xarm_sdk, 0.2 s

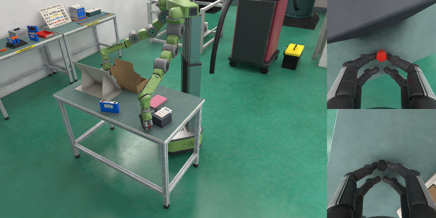R 647 -234 19, 0 0 -100, 29 96 0, 17, tips 18 -15 147, 18 18 146, -18 9 144, -18 -9 144. L 423 646 16, 0 0 -100, -24 97 0, 18, tips 18 16 146, 18 -18 146, -18 -14 145, -18 14 145. Base. Camera 598 2068 1182, -17 -80 -58, -97 23 -3
right.set_servo_cartesian([647.0, -233.7, 18.8, 180.0, 0.1, 163.3])
right.set_gripper_position(114)
right.move_thumb(18.4, -15.1, 146.7)
right.move_index(18.4, 17.8, 146.3)
right.move_middle(-18.4, 9.5, 144.0)
right.move_ring(-18.4, -9.5, 144.0)
left.set_servo_cartesian([423.2, 646.2, 16.1, 179.9, 0.1, -166.4])
left.set_gripper_position(122)
left.move_thumb(18.4, 16.5, 146.1)
left.move_index(18.4, -17.6, 146.1)
left.move_middle(-18.4, -13.5, 145.2)
left.move_ring(-18.4, 13.5, 145.2)
base.move(0.0, 0.0, 0.0)

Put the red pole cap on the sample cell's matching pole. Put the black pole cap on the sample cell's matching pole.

right.set_servo_cartesian([647.9, -233.9, 28.8, 180.0, 0.0, 163.3])
right.set_gripper_position(14)
right.move_thumb(18.4, -8.9, 144.6)
right.move_index(18.4, 10.0, 143.7)
right.move_middle(-18.4, 9.7, 143.7)
right.move_ring(-18.4, -9.7, 143.7)
left.set_servo_cartesian([422.6, 646.6, 26.5, 179.9, 0.1, -166.4])
left.set_gripper_position(18)
left.move_thumb(18.4, 12.5, 145.1)
left.move_index(18.4, -11.6, 144.1)
left.move_middle(-18.4, -13.1, 144.6)
left.move_ring(-18.4, 13.1, 144.6)
base.move(0.1, -0.1, 0.0)
